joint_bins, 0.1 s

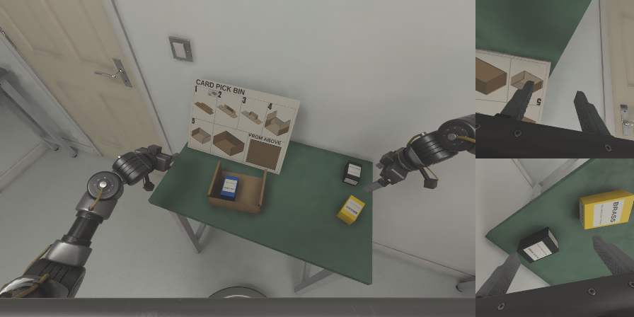R joints 72 62 -97 83 -52 1 60, 523 -472 978, 18 19 -96, -76 65 -2, 110. L joints 14 23 -14 96 -26 -47 31, 627 263 977, 76 -17 -63, 29 95 9, 62. Torso joints 933. Base. Head 0 53. Camera 124 0 1620, 60 0 -80, 0 -100 0

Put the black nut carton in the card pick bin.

131 118 125 109 124 138 112 255 128 128 128 128 128 128 128 143 128 128 128 128 128 128
